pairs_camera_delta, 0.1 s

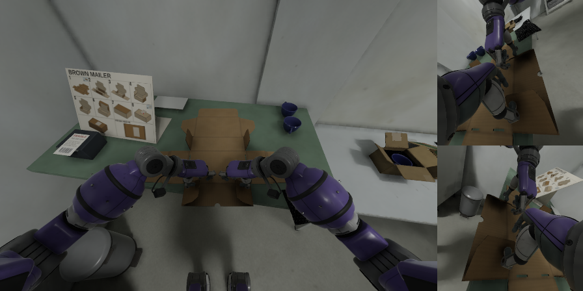R 57 142 551, -6 61 79, -94 -31 17, 26, tips 16 18 107, 16 74 108, 6 43 75, -10 40 66. L -67 140 552, 7 62 78, -94 31 -16, 25, tips 17 -19 107, 17 -74 107, 6 -44 75, -10 -40 66. Base. Head 0 51. Camera 1370, 0 -63 -77

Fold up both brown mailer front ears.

R: position x=-5 y=+11 z=+14 rotation rx=+0.2 ry=-0.1 rz=+0.1 grip=-1 thumb thumb_x=+0 thumb_y=+0 thumb_z=+0 index index_x=-1 index_y=+0 index_z=+0 middle middle_x=+0 middle_y=+0 middle_z=+0 ring ring_x=+0 ring_y=+0 ring_z=+0 | L: position x=+5 y=+11 z=+13 rotation rx=+0.2 ry=+0.0 rz=-0.1 grip=-1 thumb thumb_x=+0 thumb_y=-1 thumb_z=-1 index index_x=+0 index_y=+0 index_z=+0 middle middle_x=+0 middle_y=+0 middle_z=+0 ring ring_x=+0 ring_y=+0 ring_z=+0
